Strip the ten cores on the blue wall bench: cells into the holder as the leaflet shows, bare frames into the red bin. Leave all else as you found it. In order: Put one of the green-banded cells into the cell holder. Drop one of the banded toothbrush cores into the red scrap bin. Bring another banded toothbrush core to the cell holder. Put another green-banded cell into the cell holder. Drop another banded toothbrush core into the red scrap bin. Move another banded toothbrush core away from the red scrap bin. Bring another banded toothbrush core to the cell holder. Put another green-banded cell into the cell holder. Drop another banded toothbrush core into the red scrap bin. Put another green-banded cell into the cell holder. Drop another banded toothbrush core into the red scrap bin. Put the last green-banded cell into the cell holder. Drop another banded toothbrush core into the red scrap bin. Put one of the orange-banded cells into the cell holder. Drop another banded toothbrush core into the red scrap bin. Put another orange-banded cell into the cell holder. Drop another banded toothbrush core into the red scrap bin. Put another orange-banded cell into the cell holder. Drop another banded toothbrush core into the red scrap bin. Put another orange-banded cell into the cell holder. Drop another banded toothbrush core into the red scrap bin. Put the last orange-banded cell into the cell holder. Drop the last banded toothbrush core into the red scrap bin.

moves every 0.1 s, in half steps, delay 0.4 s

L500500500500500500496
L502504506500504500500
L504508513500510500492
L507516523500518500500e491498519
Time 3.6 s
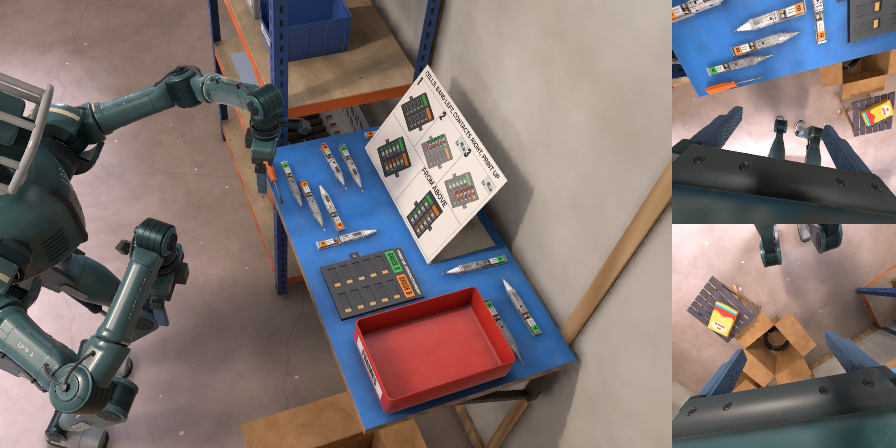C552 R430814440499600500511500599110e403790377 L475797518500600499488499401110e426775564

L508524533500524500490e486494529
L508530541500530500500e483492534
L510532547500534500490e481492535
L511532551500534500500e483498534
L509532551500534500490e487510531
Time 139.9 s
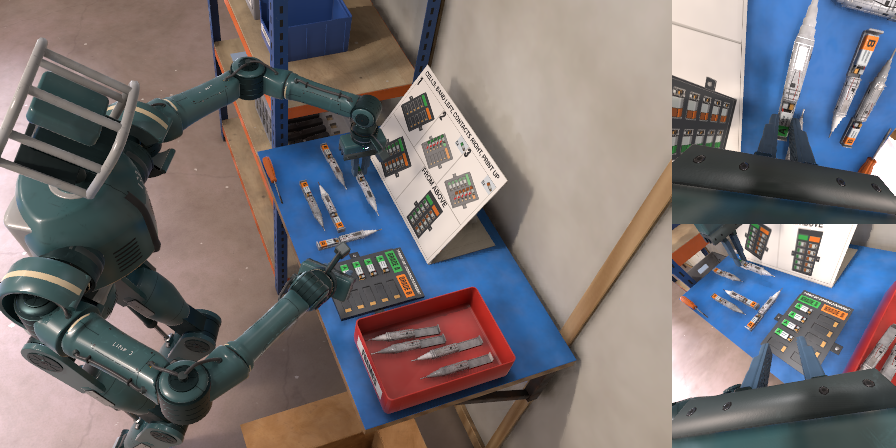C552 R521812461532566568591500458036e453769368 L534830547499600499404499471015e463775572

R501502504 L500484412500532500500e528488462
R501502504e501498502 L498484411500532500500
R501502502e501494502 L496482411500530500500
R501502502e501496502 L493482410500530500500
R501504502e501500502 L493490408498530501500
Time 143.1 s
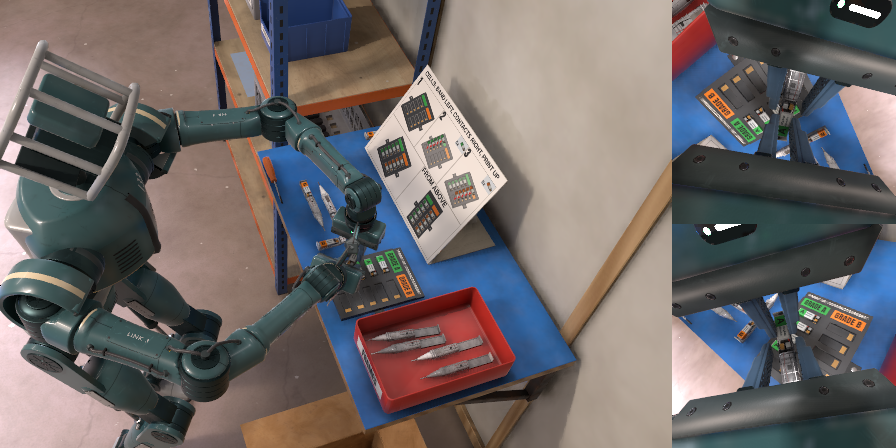C552 R527824473532566568591499458032e459776381 L529820478498600500410499543015e482771535

hold
hold
hold
hold
hold
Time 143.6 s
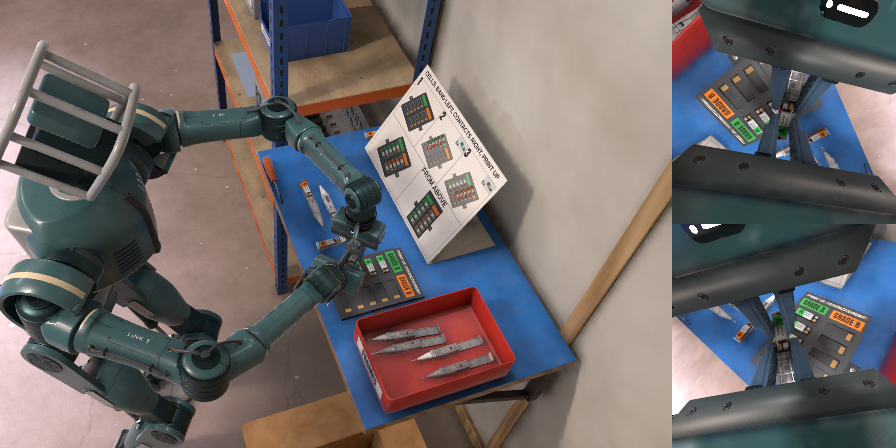C552 R528824472532566568591500458020e459776381 L529820478498600500410499543015e482771536

L502496499
L502494499
R500500500 L501490498
L501486498e499484498
L501484498e498486501
L499482498
L499482498
L500482500
L499490502
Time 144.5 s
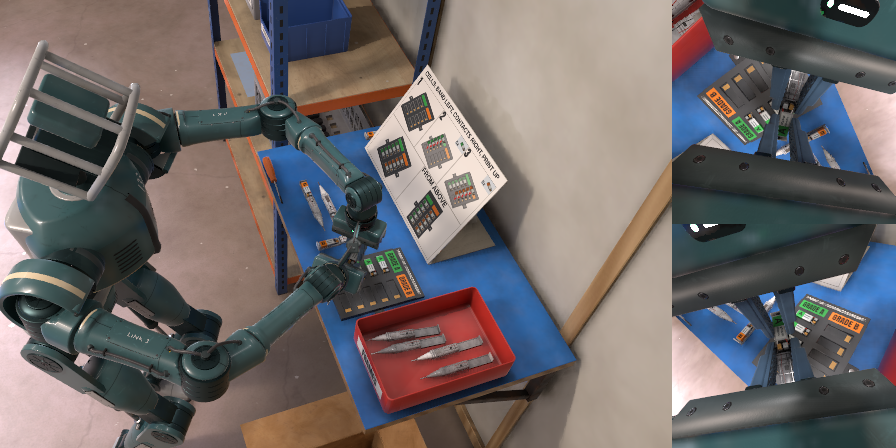C552 R528823472533565569591499458020e459776380 L529819478499600501410498543015e482770535

L498492501
L500494500
hold
hold
hold
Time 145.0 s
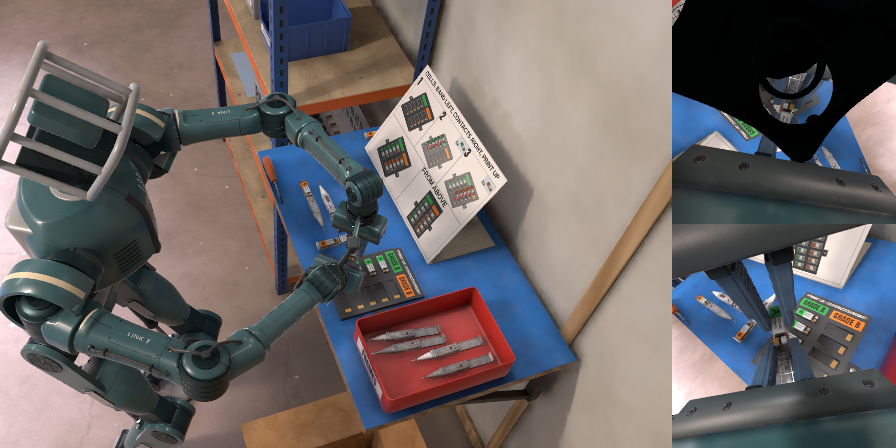C552 R528824472532566568591500458020e459776381 L529815478499600500410499543015e482768535

R501494483500506500500 L498498501
R504490465500510500500 L498494501
R508488443500516500500 L498488501
R514490429500522500500 L498488501500498500500
R534492427500526500500 L494500500500486500500
R555496435500528500500 L487514500500474500500
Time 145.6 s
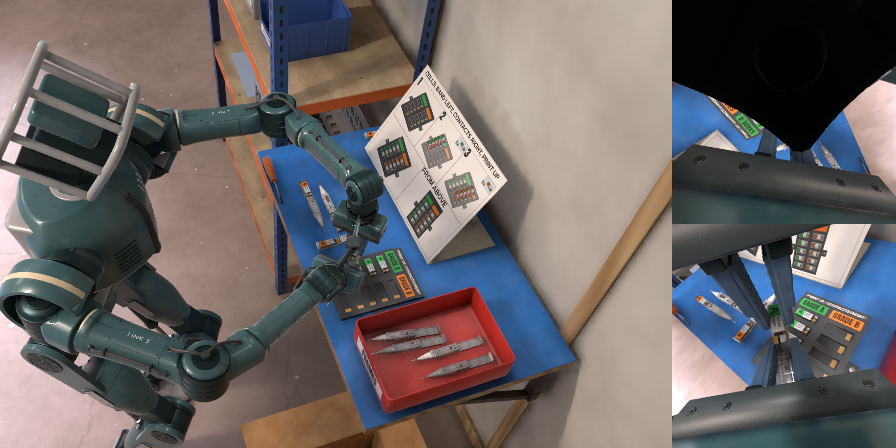C552 R528823470534566567590499455020e458775378 L529814478498600500410499543015e482768535

R569498439500530500500 L484520501500468500500
R571496439500530500500 L484520501500466500500
R571494439500530500500 L484520501500466500500
R571496439500532500500e508488519 L486522502500466500500
R572496440500532500500 L486524502501466502500
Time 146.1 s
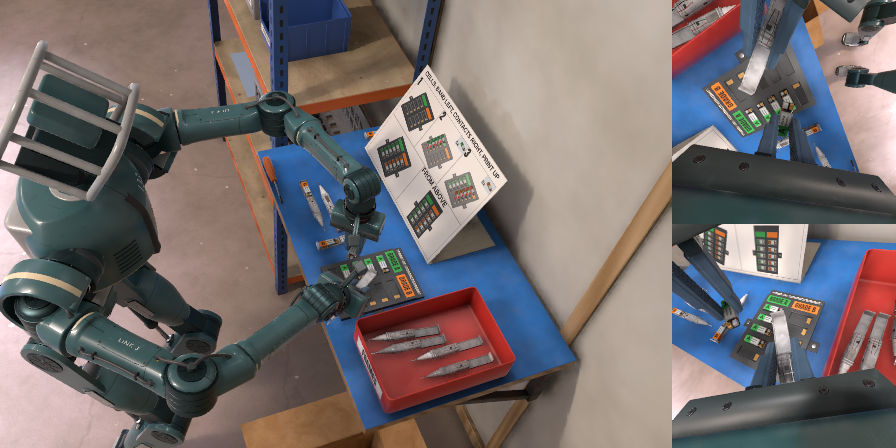C552 R537822452548565559578500437020e455771372 L527814478499600500405499531015e481768537

R572496440499530498500 L485524500501466502500
R569498439499530498500 L485524500500466500500
R567496440500530500500 L485522500500466500500
R566500442498532501500 L482522501500466500500
R565508445498530501500 L484524501500468500500
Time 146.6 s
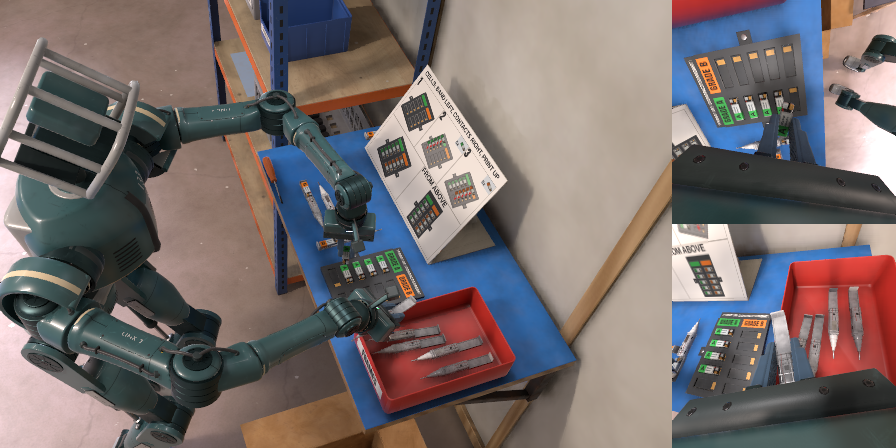C552 R556820436562565543557500418020e458770377 L523820478498600500400498499015e481771539

R547532463499524498500 L488540502498478501500
R528558483500518500500 L492554500498490501500
R515558495500512500500 L498550501
R508544500500508500500 L502538499e501510496
R504524499 L502520499
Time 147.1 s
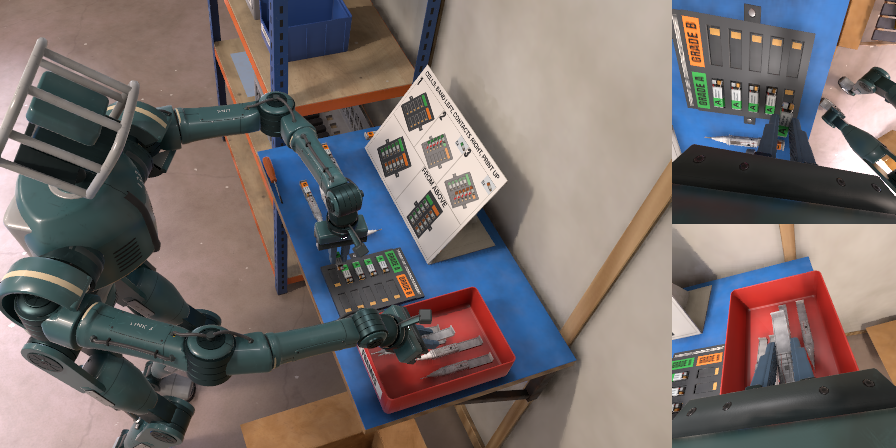C552 R573821420571566525533500406020e462776391 L519827478499600499405499469015e480775542

hold
hold
R498500501500502500500
hold
hold
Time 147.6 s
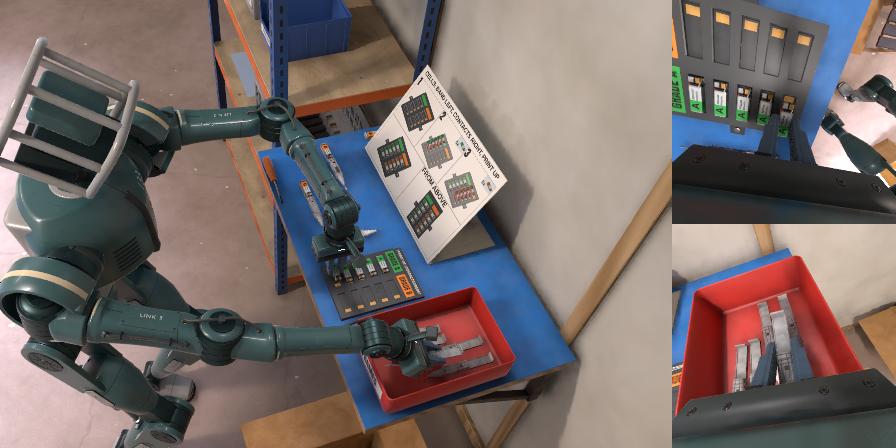C552 R576832419573565519525500403020e462783401 L518837478499600499406498467015e480778542

hold
hold
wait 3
R500500500500500500515
R500500500500500500510 L499502496
L500504494
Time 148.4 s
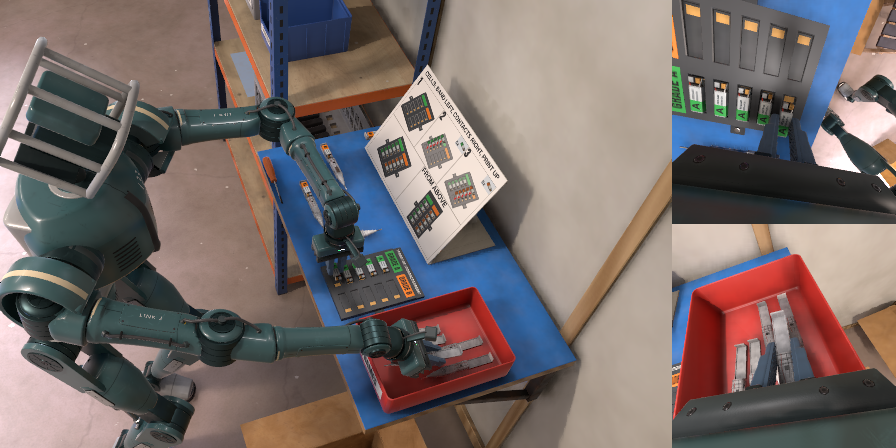C552 R576832419573565518524500403020e462782400 L518837478499600498406498467015e480778542

L500508494
L499512496
L499510498
L500506500
L501506502
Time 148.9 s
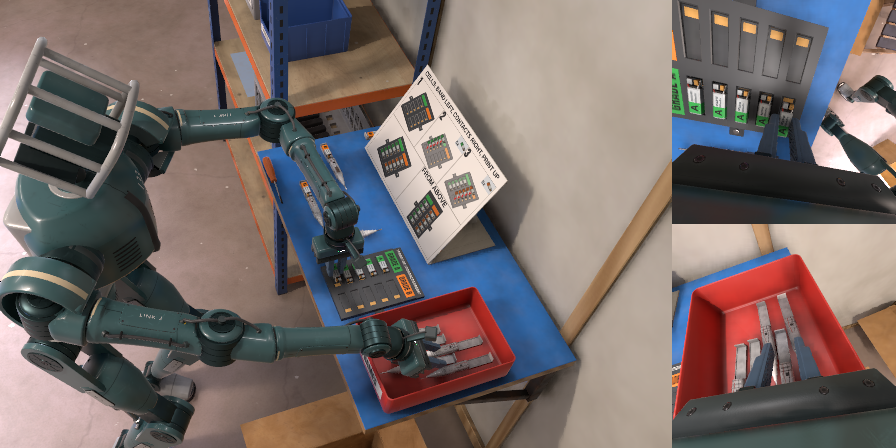C552 R576832419573565518524500403030e462782400 L518837477499600498406498467015e480778541

L501508502
L501510502
L500508500
L500506500
L500504500
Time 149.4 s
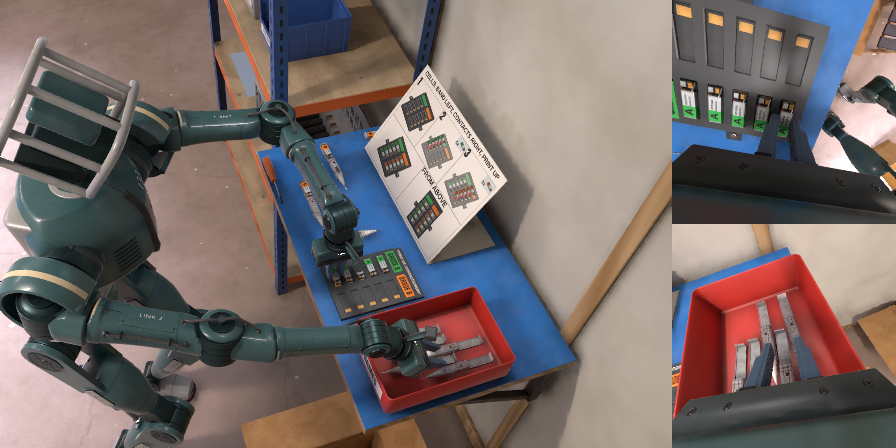C552 R576832419573565518524500403030e462782400 L518840477499600498406498467015e480780541

L501504502
L500506500
L500500500500500500500
hold
hold
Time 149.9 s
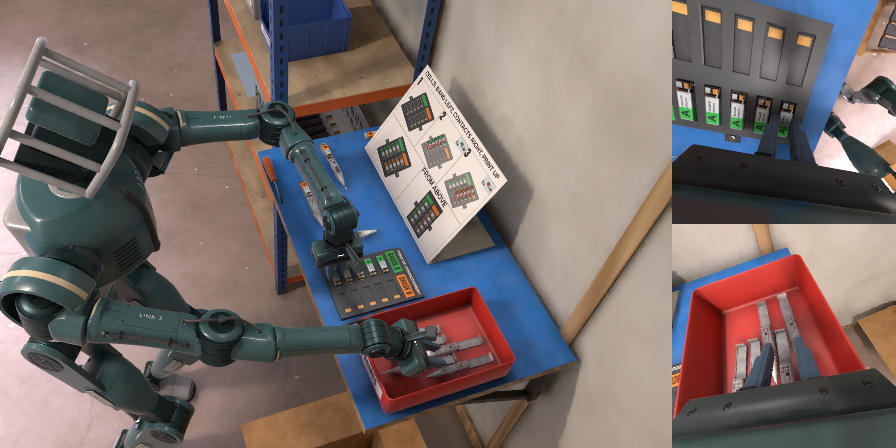C552 R576832419573565518524500403030e462782400 L518841477499600498406498467015e480780541

hold
hold
hold
L500500500502500499514
L500500500502498499505
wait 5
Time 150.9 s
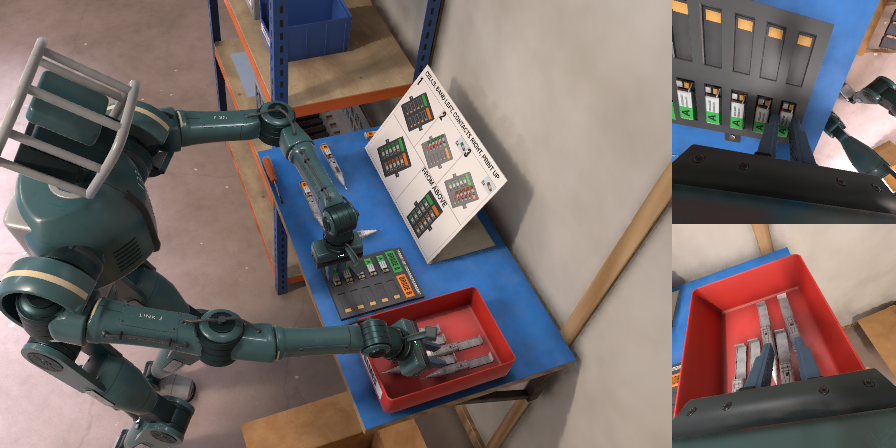C552 R576832419573565518524500403030e462782400 L518841477499600499406499466015e480780541

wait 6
R496484499 L500492500
R491464497 L500480500
R487444491 L498466501
R486438494 L497460505500500500504
R490454495 L499468530
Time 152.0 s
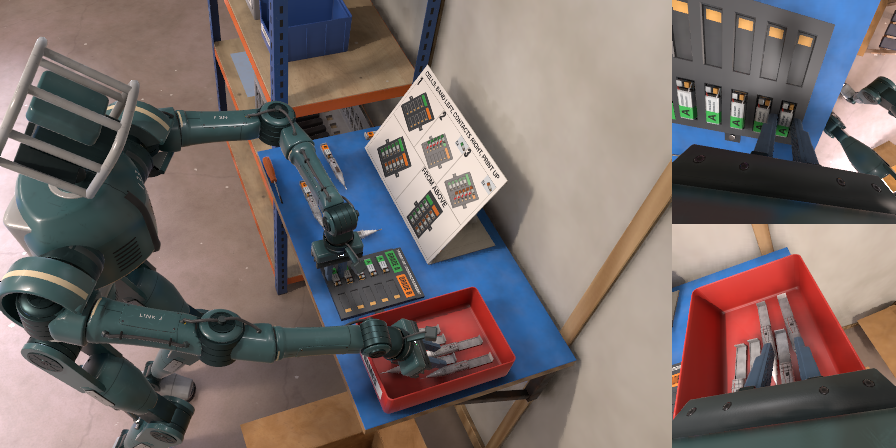C552 R576831419573565518524500403030e462781398 L518840477499600499406499466020e480780541

R495476497 L499482557
L496496576
R500498500 L493500586501498502500
L493500588e467492564
L496500589
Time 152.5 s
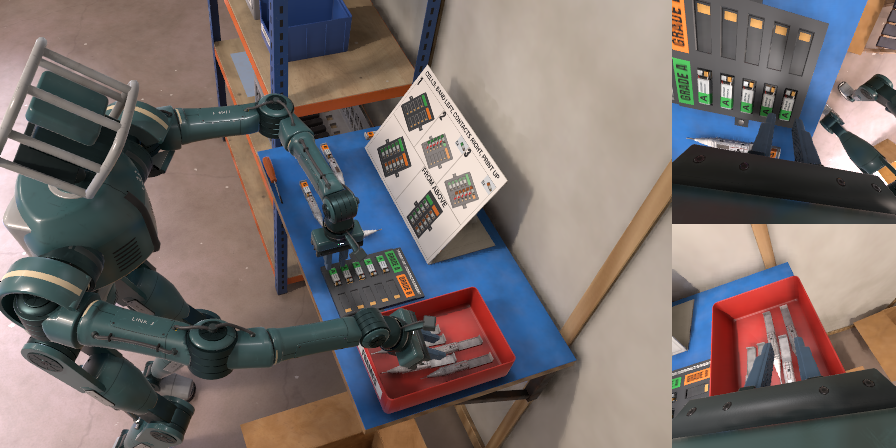C552 R573819418573565518524500403030e461771389 L518832483499600499406499466024e478777547

L496500589502498499504
R497500503500498500504 L493500588
R479496519500490500500 L494498581
R457492538500478500500 L495498573
R441492552500470500500 L497498566500498500500
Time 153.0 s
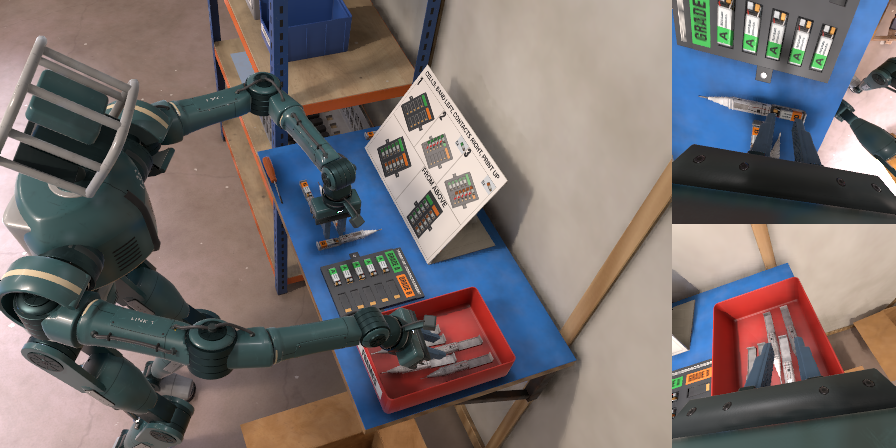C552 R573819418573565518524500403030e461771388 L516832507499600499406499465026e469776564

R434492558500468500500 L500498561
R431494561500466500500 L497498559
R431492561500466500500 L495500560
R432492558501466502500 L497500557
R432494556501466502500 L499500557
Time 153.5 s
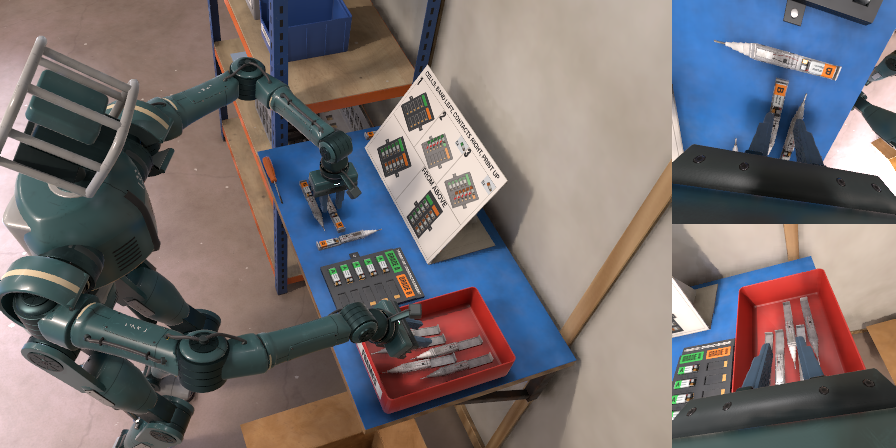C552 R563818426570565530540500408034e459767381 L515832524499600499407499464028e461775574

R431496555501464502500 L500502556
R431494555500464500504 L500504556500498500500
R431490555500466500500 L501502558
R431488555500466500500 L502500560
R436494551501468502500 L501500558
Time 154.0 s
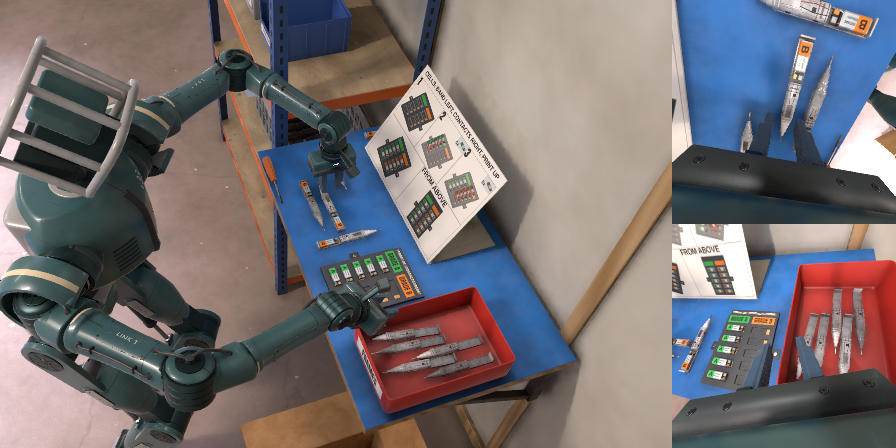C552 R544816443555566551568500427034e454766370 L514832542499600499407499464028e451775582

R440500550501470502500 L499500552501500502505
R452500540500476500500 L500500540
R467498529502484499500 L499500530502498499500
R483500514502492501503 L498500515502498499497
R493502504500496500500 L499500504500500500500
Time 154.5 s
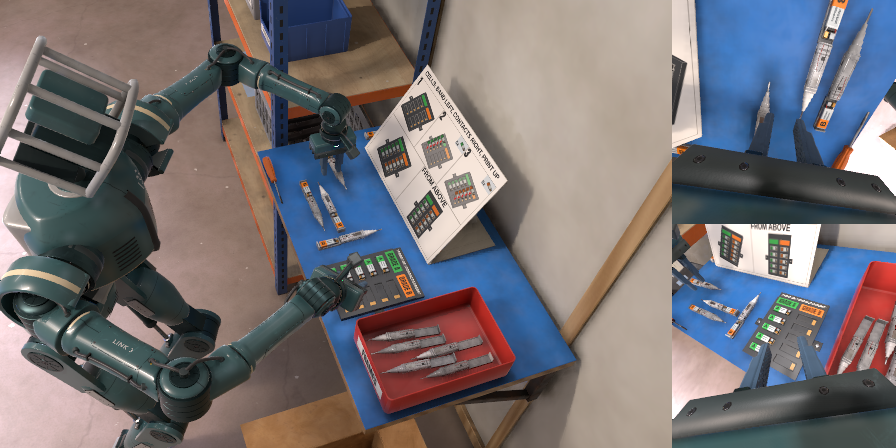C552 R526814458537566565587500451038e453769368 L515832557499600499407498463030e446775585

R500500500500500500495
R502500499500500500500
hold
hold
hold
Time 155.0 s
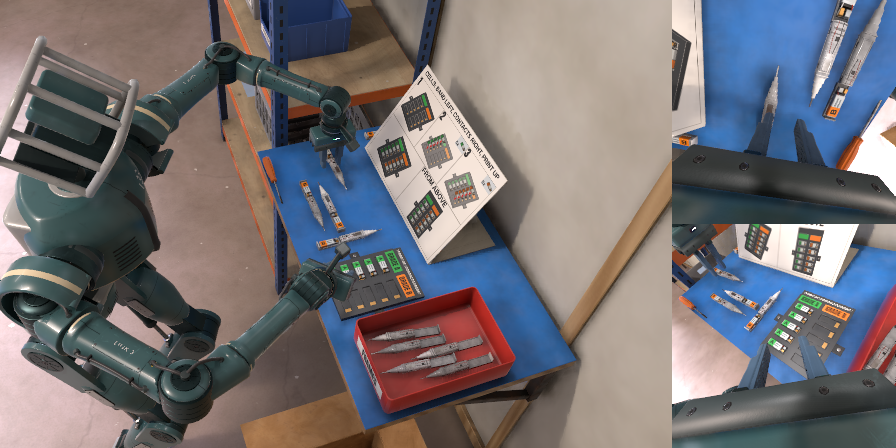C552 R521814462532565569591500458041e453770368 L514832561499600499407498463030e444774586

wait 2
Le499516498
Le499526498
R500500500 L500502500e499528498
Re500494500 Le499526498
Le499524498
Le499526496
